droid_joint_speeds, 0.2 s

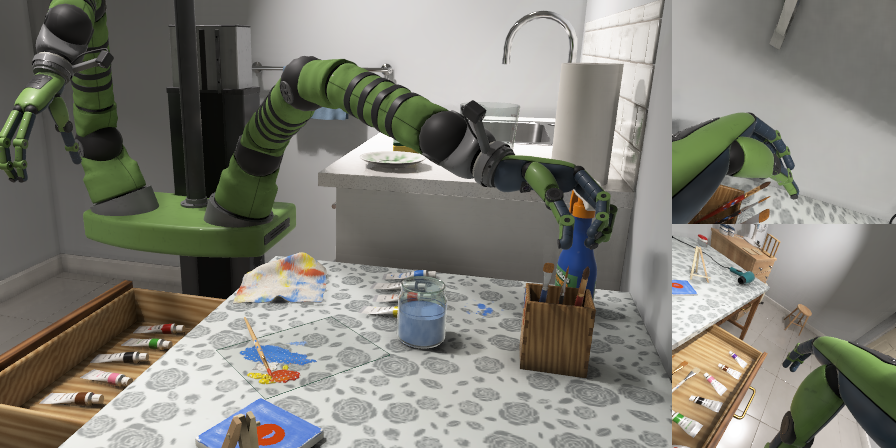R joints -61 37 -31 85 -26 45 48, 623 94 224, 0 0 -100, 100 0 0, 118, tips 15 -28 141, 23 110 144, 6 110 144. L joints 23 46 -44 51 139 -8 -54, 721 924 207, 80 32 -50, 30 -95 -13, 18, tips 15 -25 147, 23 -57 144, 6 -58 144. Torso joints 280. Camera 1455 835 423, -92 -26 -29, -28 96 0

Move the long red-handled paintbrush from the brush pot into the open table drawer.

[0.00, 0.00, 0.00, 0.00, 0.00, 0.00, 0.00, 0.00, 0.000, 0.000, 0.000, 0.000, 0.000, 0.000, 0.000, 0.000, 0.000, 0.18, 0.08, 0.24, -0.25, -0.06, -0.10, -0.02, 0.85, 0.000, 0.000, 0.000, 0.000, 0.000, 0.000, 0.000, 0.000, 0.000, -0.002]
